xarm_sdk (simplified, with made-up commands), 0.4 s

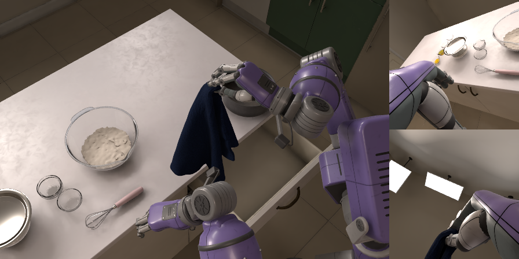R 491 -249 1420, 80 -35 -50, 41 -29 86, 1, tips 15 37 125, 20 53 126, 4 52 126, -10 43 55. L 591 -4 1177, 0 0 -100, -100 1 0, 96, tips 15 12 123, 21 -106 124, 4 -106 125, -13 -107 122. Camera 510 310 2047, 3 -57 -82, -100 -5 0
right.set_servo_cartesian([490.7, -249.4, 1419.7, 119.9, -4.8, 63.6])
right.set_gripper_position(8)
right.move_thumb(15.3, 36.7, 124.8)
right.move_index(19.6, 53.3, 126.4)
right.move_middle(4.1, 51.9, 126.3)
right.move_ring(-10.3, 43.5, 55.4)
left.set_servo_cartesian([590.8, -4.3, 1176.8, -179.8, 0.1, -90.3])
left.set_gripper_position(850)
left.move_thumb(15.0, 12.0, 123.1)
left.move_index(21.1, -105.6, 124.2)
left.move_middle(3.9, -106.2, 125.3)
left.move_ring(-12.6, -106.8, 121.5)

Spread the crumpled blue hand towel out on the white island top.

right.set_servo_cartesian([490.4, -249.3, 1420.0, 119.8, -4.8, 63.6])
right.set_gripper_position(0)
right.move_thumb(18.1, 65.5, 112.4)
right.move_index(19.5, 36.7, 119.8)
right.move_middle(5.0, 38.8, 118.9)
right.move_ring(-10.2, 43.6, 55.4)
left.set_servo_cartesian([554.6, -9.9, 1182.2, -176.1, 7.6, -105.4])
left.set_gripper_position(639)
left.move_thumb(15.2, -5.5, 124.2)
left.move_index(21.0, -87.3, 125.5)
left.move_middle(4.0, -88.6, 125.3)
left.move_ring(-12.5, -88.8, 121.6)
